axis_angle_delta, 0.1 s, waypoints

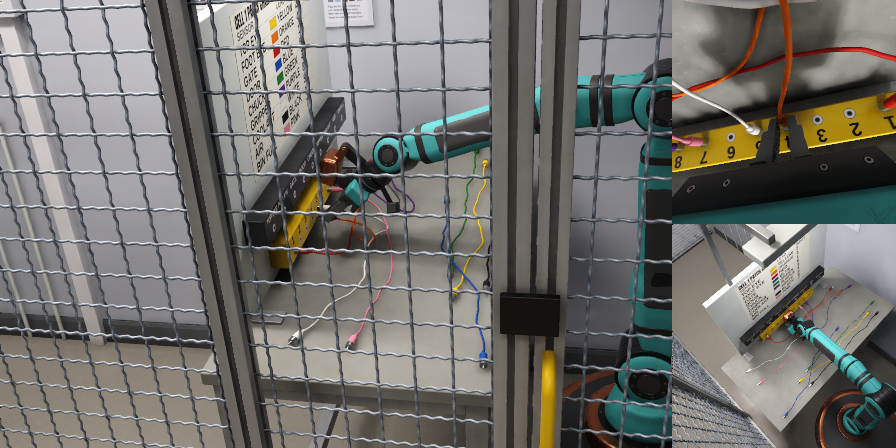R 751 167 71, 69 26 -68, -36 93 0, 13. Camera -253 1452 901, 54 -70 -47, -82 -57 -9

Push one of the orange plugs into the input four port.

position: 0.9 0.3 -0.1; rotation: 0.02 -0.06 1.00 0.4; gripper: 0.0
